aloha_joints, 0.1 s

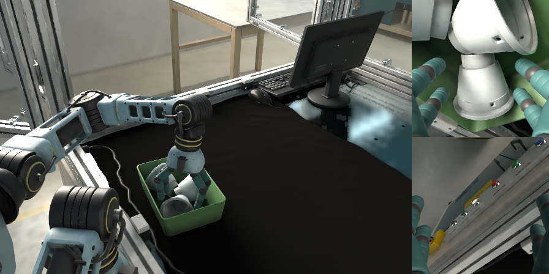R joints 93 6 -69 100 96 -110 6, 345 50 120, 0 0 -100, 0 100 0, 112, tips 19 -66 131, 19 66 131, -19 66 131, -19 -66 131. L joints -1 87 16 110 -77 106 20, 364 402 62, -10 -17 -98, 99 -6 -9, 70, tips 19 43 131, 19 -43 131, -19 -44 131, -19 46 131. Torso joints 524. Camera 559 -249 673, -17 82 -55, 98 20 0
[-0.023, 1.511, 0.271, 1.921, -1.340, 1.855, 0.345, 0.63, 0.019, 0.043, 0.131, 0.019, -0.043, 0.131, -0.019, -0.044, 0.131, -0.019, 0.046, 0.131, 1.615, 0.102, -1.211, 1.750, 1.684, -1.921, 0.104, 1.00, 0.019, -0.066, 0.131, 0.019, 0.066, 0.131, -0.019, 0.066, 0.131, -0.019, -0.066, 0.131, 0.524]

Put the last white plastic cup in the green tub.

[-0.013, 1.741, 0.294, 1.783, -1.142, 1.851, 0.262, 0.63, 0.019, 0.043, 0.131, 0.019, -0.044, 0.131, -0.019, -0.043, 0.131, -0.019, 0.043, 0.131, 1.614, 0.102, -1.211, 1.751, 1.684, -1.921, 0.104, 1.00, 0.019, -0.066, 0.131, 0.019, 0.066, 0.131, -0.019, 0.066, 0.131, -0.019, -0.066, 0.131, 0.524]
